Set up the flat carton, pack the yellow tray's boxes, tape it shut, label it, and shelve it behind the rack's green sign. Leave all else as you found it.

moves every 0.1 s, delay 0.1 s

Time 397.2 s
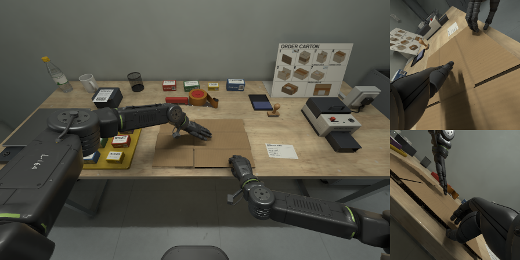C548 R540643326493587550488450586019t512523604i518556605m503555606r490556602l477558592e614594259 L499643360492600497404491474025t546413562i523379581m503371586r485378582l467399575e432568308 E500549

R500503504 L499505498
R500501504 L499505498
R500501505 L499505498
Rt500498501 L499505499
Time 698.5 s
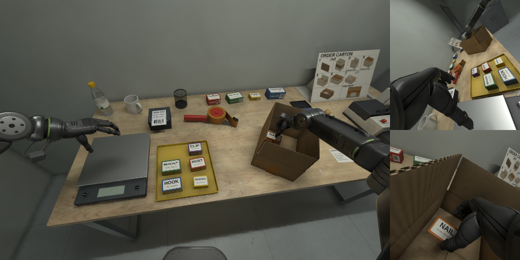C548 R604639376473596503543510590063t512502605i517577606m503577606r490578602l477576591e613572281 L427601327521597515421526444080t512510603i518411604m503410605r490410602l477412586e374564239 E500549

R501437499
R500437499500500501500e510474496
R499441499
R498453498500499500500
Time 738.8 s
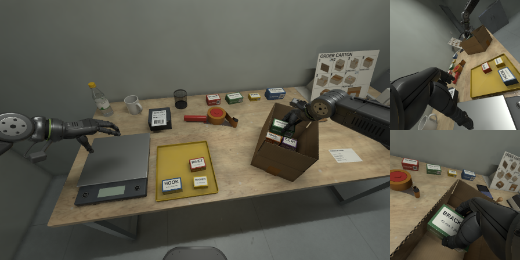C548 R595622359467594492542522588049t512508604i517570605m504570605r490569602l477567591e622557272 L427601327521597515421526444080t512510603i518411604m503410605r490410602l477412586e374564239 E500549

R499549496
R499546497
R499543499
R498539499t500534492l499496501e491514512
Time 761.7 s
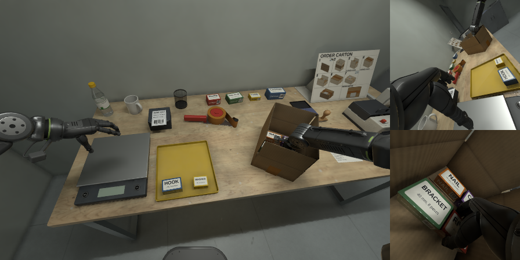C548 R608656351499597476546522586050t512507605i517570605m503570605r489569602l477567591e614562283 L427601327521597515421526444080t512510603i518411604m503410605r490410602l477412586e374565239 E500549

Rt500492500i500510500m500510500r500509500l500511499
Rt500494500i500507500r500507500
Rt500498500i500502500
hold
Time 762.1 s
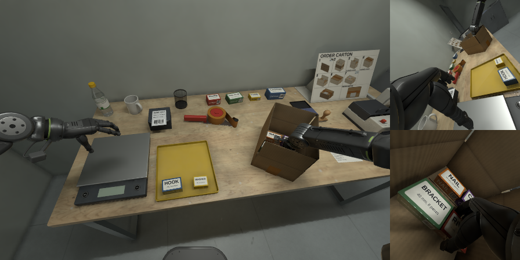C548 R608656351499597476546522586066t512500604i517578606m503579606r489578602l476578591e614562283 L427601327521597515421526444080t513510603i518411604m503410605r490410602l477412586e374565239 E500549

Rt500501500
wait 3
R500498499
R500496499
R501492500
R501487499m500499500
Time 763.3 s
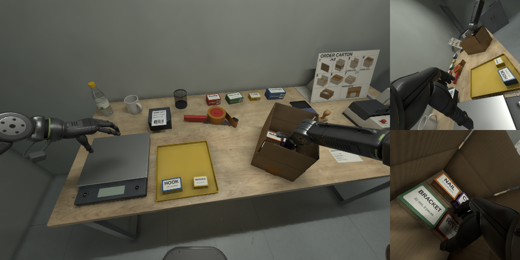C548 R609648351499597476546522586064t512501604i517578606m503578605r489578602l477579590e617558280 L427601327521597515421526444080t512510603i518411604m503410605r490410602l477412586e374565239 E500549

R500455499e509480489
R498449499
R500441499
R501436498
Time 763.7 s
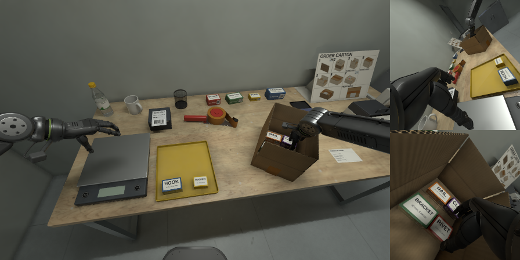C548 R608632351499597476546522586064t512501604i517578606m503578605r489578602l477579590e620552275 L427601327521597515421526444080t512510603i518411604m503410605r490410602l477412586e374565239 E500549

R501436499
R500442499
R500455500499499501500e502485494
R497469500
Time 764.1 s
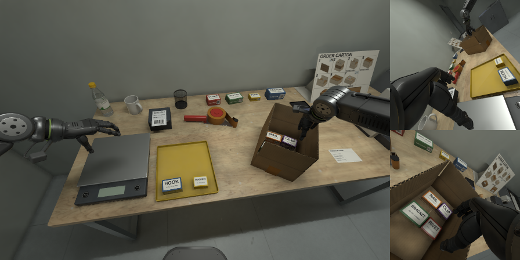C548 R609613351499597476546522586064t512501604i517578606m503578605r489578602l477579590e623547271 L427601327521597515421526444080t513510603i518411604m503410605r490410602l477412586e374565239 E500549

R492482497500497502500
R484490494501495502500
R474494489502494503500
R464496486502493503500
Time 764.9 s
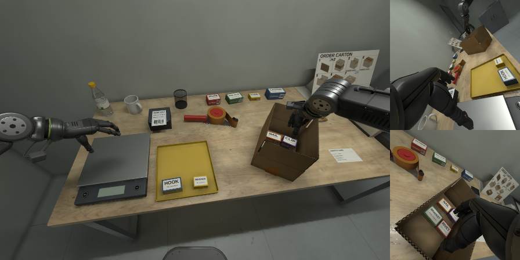C548 R588607344497598479534521592064t512501604i517578606m503578605r489578602l477579590e623544269 L427601327521597515421526444080t512510603i518411604m503410605r490410602l477412586e374564239 E500549

R434497479501493504500
R433498480502493504500
R433499480502493504500
R436498480501493504500e482493527
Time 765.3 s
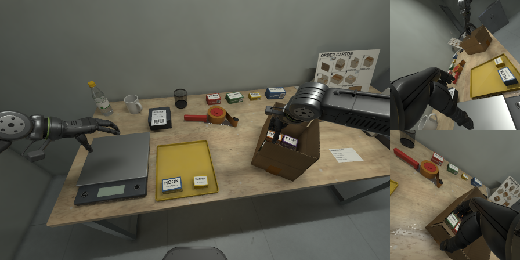C548 R567605338495598481525520595064t512501604i517578606m503578605r489578602l477579590e620542275 L427600327521597515421526444080t513510603i518411604m503410605r490410602l477412586e374564239 E500549

R441499481501493504500
R446501482501493504500
R448504483502493504500
R449506484502493504500e477499527
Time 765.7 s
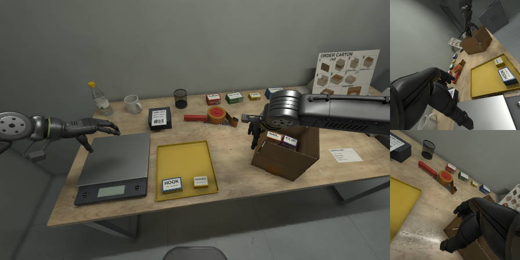C548 R548606332493598482517519597064t512501604i517578606m503578605r489578602l477579590e614541284 L427601327521597515421526444080t512510603i518411604m503410605r490410602l477412586e374564239 E500549

R450509484502493504500
R451513484502493504500
R451516485502493504500
R450518486502493504500e466510529
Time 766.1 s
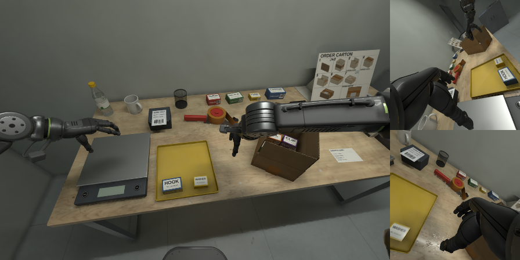C548 R531610327490598483509518598064t512501604i517578606m503578605r489578602l477579590e605542293 L427601327521597515421526444080t513510603i518411604m503410605r490410602l477412586e374564239 E500549

R450520486502493504500
R451522485502493504500
R452523484502493504500
R453523483502493504500e462519522
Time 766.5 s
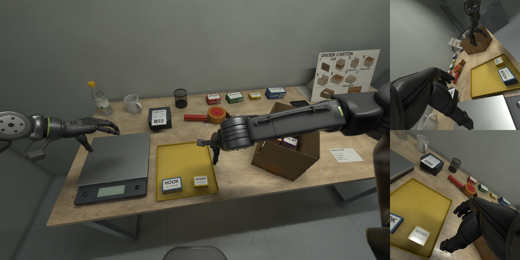C548 R514616323488598484500516599064t512501604i517578606m503578605r489578602l477579590e593546302 L427600327521597515421526444080t512510603i518411604m503410605r490410602l477412586e374564239 E500549

R455523484502493504500
R457523486502493504500
R457523487502493504500
R457524487502494504500e462523511
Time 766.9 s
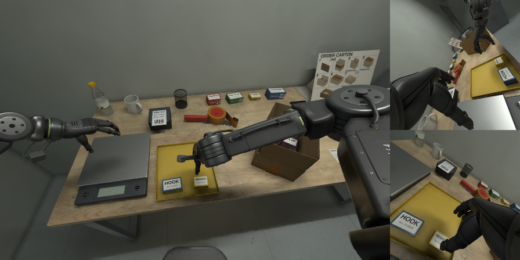C548 R499625319486598485492514599064t512501604i517578606m503578605r489578602l477579590e580554308 L427601327521597515421526444080t513510603i518411604m503410605r490410602l477412586e374564239 E500549

R458525487502495504500
R459527486502495503500
R461529487501495503500
R465530489501495503500
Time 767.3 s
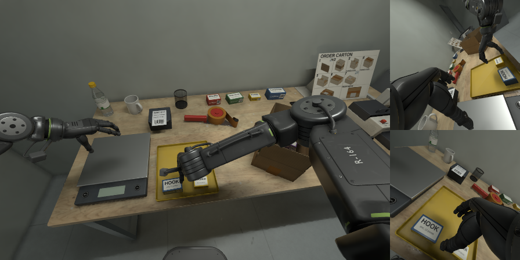C548 R485634314483598486485512598064t512501604i517578606m503578605r489578602l477579590e567563310 L427601327521597515421526444080t512510603i518411604m503410605r490410602l477412586e374564239 E500549

R475531493501496503500e475524498
R487532497502497502500
R496533498
R501532499501499501500
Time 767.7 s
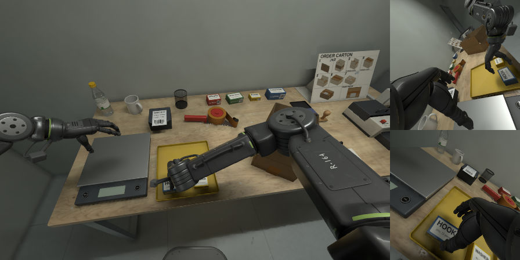C548 R479645313482597486481511598064t512501604i517578606m503578605r489578602l477579590e561571309 L427601327521597515421526444080t512510603i518411604m503410605r490410602l477412586e374564239 E500549

R502528498
R502524498
R501519498e501519494
R501515498
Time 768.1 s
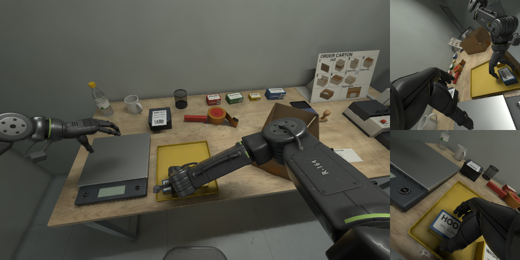C548 R478653313481597486480510598064t512501604i517578606m503578605r489578602l477579590e560577307 L427601327521597515421526444080t513510603i518411604m503410605r490410602l477412586e374564239 E500549

R501509499e502514495
R501506499
hold
hold
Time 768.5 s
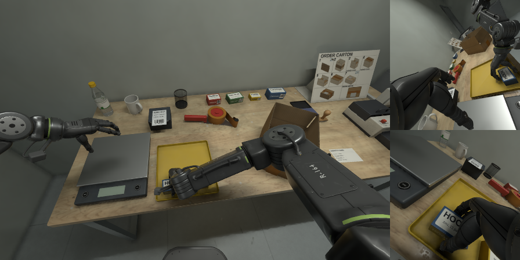C548 R478656313481597486481510598064t512501604i517578606m503578605r489578602l477579590e560580306 L427601327521597515421526444080t512510603i518411604m503410605r490410602l477412586e374564239 E500549

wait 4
R502499499
hold
hold
hold
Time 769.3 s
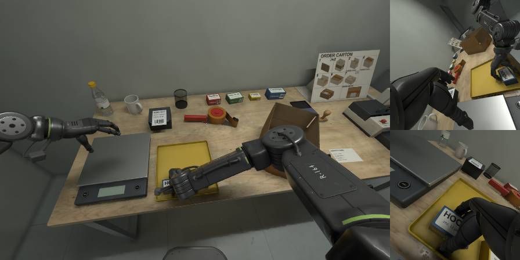C548 R479656313481597486481510598064t512501604i517578606m503578605r489578602l477579590e561581306 L427601327521597515421526444080t513510603i518411604m503410605r490410602l477412586e374564239 E500549

hold
Rt500504500i500497500m500496500r500496500l500496501
Rt500505500i500496500m500495500r500495500
Rm500495500l500496501
Rt500505500i500496500m500495500r500495500l500494500
Rt500505500i500496500m500495500r500495500
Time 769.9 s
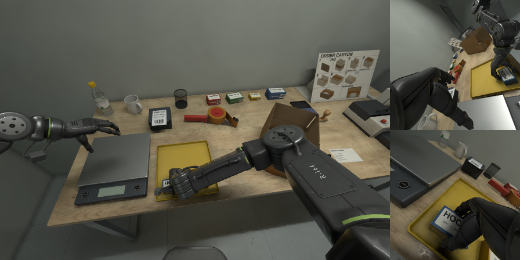C548 R479656313481597486481510598055t512506604i517573606m503572605r489573602l477573592e561581306 L427601327521597515421526444080t513510603i518411604m503410605r490410602l477412586e374564239 E500549

Rm500495500r500495500l500495500
Rt500504500i500496500m500495500r500495500l500495500
Rt500499500i500496500m500499500r500495500l500494500
Ri500496500r501500500
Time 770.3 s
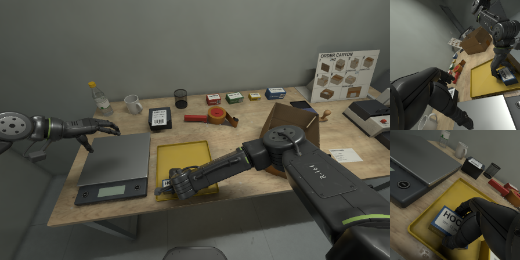C548 R479656313481597486481510598048t513508605i517569606m503568606r489568602l477566592e561581306 L427601327521597515421526444080t513510603i518411604m503410605r490410602l477412586e374564239 E500549

Ri500495500m500501500r500501500l500495500
Rt500503500i500499500m500499500r500499500l500499500
Rt501517499i500493499m500495499
Rt502530495i500488498m500492498r500496499l500501500
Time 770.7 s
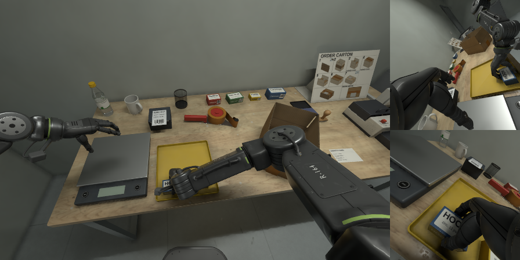C548 R479656313481597486481510598048t513507605i517567606m503568605r489567602l477564592e561581306 L427601327521597515421526444080t513510603i518411604m503410605r490410602l477412586e374564239 E500549

Rt502535492i500483497m500491498r500495499
Rl501498500
Rt502534491i500480496m501489498l501497500
Rt501534491
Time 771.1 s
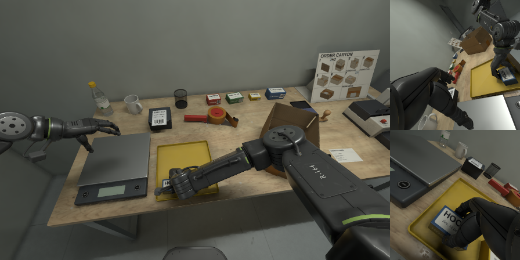C548 R479656313481597486481510598045t514510605i517567605m503567605r489566602l477564592e561581306 L427601327521597515421526444080t513510603i518411604m503410605r490410602l477412586e374564239 E500549

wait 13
Rt499534491i500481496
hold
hold
hold
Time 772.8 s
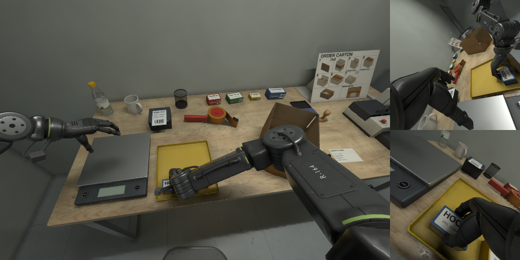C548 R479656313481597486481510598044t513509605i518567605m504566605r489566602l477564592e561581306 L427601327521597515421526444080t513510603i518411604m503410605r490410602l477412586e374564239 E500549

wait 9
R501499499
R502497499
R502494499
R502488499
R502482500
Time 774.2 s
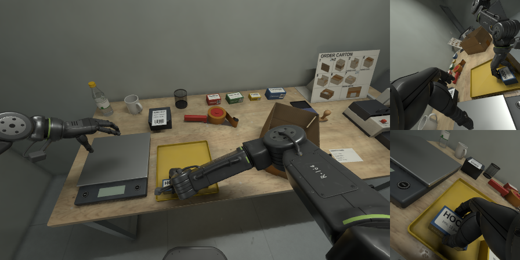C548 R479654313481597486481510598044t513509605i518567605m504566605r489566602l477564592e561580306 L427601327521597515421526444080t512510603i518411604m503410605r490410602l477412586e374564239 E500549

R502474499
R502468498e504481506
R504464498500501500500
R507463499500503500500
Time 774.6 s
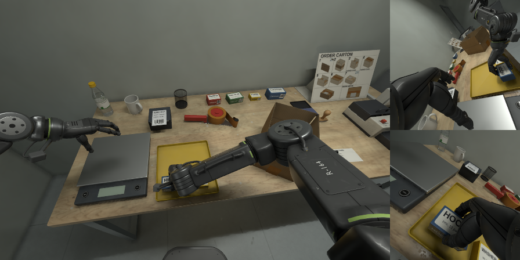C548 R479645312481597486481510598044t513509605i518567605m504566605r489566602l477564592e563575308 L427601327521597515421526444080t512510603i518411604m503410605r490410602l477412586e374564239 E500549

R517464504499505500500
R528464510499506500500e527474502
R541466515499507500500
R550466518499507500500
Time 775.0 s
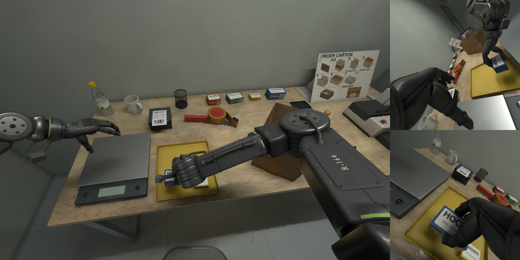C548 R487634315480597487487511599044t513509605i518567605m504566605r489566602l477564592e571567309 L427601327522597515421526444080t513510603i518411604m503410605r490410602l477412586e375564239 E500549

R555466520499507500500e552470489
R557466520499507500500
R555468520499508500500t499534490r501496500
R553470518499508500500e547474478
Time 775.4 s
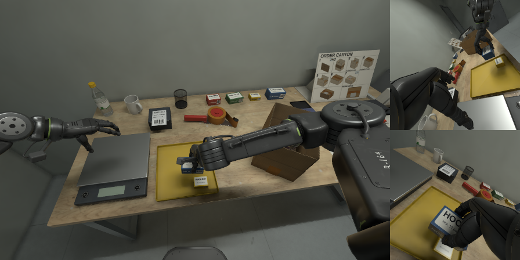C548 R504623322479597488495512599044t513509605i518567605m504566605r489566602l477564592e588558304 L427601327521597515421526444080t512510603i518411604m503410605r490410602l477412586e374564239 E500549

R552471518499509500500
R552471518499509500500
R552471519499509500500
R551472519499509500500
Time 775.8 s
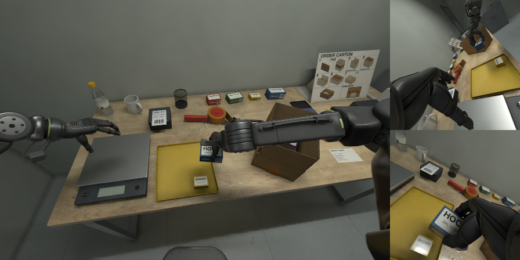C548 R521613328477597489505513599044t512509604i518566605m504566605r490566602l477564592e603551296 L427601327522597515421526444080t512510603i518411604m503410605r490410602l477412586e374564239 E500549

R551475519499509500500e530484471
R551478519499509499500
R551484519499509499500
R551489519499509500500
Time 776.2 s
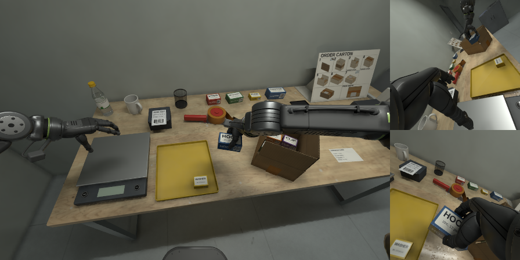C548 R537606335476597490515514598044t512509604i518566605m504566605r490566602l477564592e613546286 L427600327521597515421526444080t512510603i518411604m503410605r490410602l477412586e374564239 E500549

R554494520499508500500t501534491r501495499
R558495522499508500500e520500473
R562495523500507500500
R563495523500507500500
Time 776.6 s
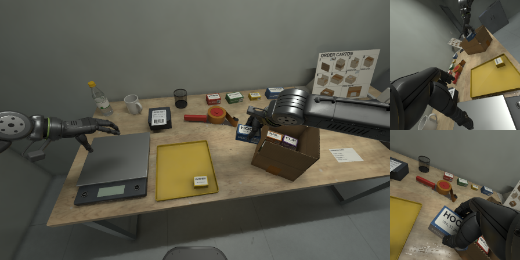C548 R555604343475596491524515596044t512509604i518566605m504566605r490566602l477564592e620547277 L427601327521597515421526444080t513510603i518411604m503410605r490410602l477412586e374564239 E500549

R563496523500507500500
R562497522500507499500
R560497521499507499500
R558498519499507499500e504499491
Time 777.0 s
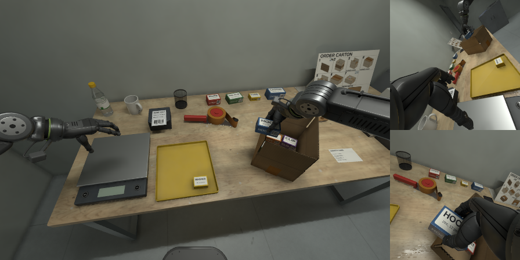C548 R576604351474596492531516594044t512509604i518566605m504566605r490566602l477564592e623548270 L427601327521597515421526444080t512510603i518411604m503410605r490410602l477412586e374564239 E500549

R552497517500507500500t502534491
R545496515500507500500
R535495512500508500500
R526496509500507499500
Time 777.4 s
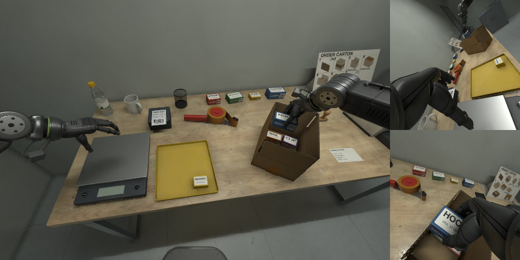C548 R591602356473596493538517591044t513509604i518566605m504566605r490566602l477564592e624547268 L427600327521597515421526444080t513510603i518411604m503410605r490410602l477412586e374564239 E500549

R515502505500506499500
R507508503
R503519500
R502528499
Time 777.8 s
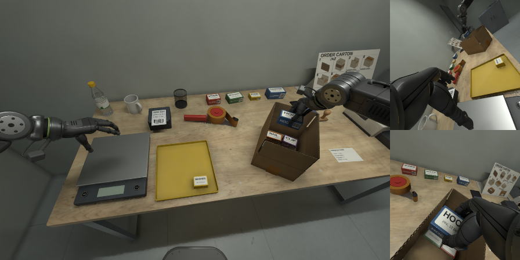C548 R595605358474596494543517589044t513509604i518566605m504566605r490566602l477564592e624548269 L427600327521597515421526444080t513510603i518411604m503410605r490410602l477412586e374564239 E500549

R502535498
R501537499e496508508
R500541499
R500544499
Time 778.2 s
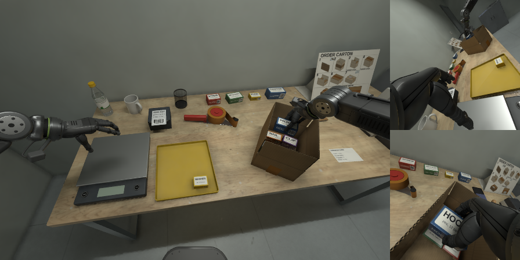C548 R596617358474596494543517589044t513509604i518566605m504566605r490566602l477564592e623551271 L427601327521597515421526444080t512510603i518411604m503410605r490410602l477412586e374564239 E500549

R500547499
R500547499
R500544499
R500539498
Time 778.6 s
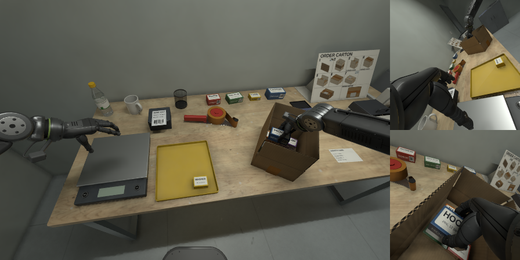C548 R596633358474596494543517589044t513509604i518566605m504566605r491566602l477564592e621557274 L427601327521597515421526444080t512510603i518411604m503410605r490410602l477412586e374564239 E500549

R500532498t503534490r499496500e493510510
R500525498
R500519498
R500514498
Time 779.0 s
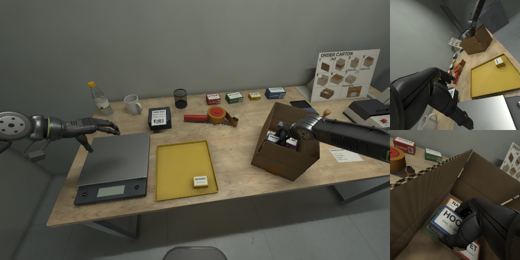C548 R596642358474596494543517589044t515510604i518567605m504566605r490565603l477563592e619559277 L427600327521597515421526444080t512510603i518411604m503410605r490410602l477412586e374564239 E500549

R499509498
R499505499t500534491i499481496r500495499l501498500
hold
hold
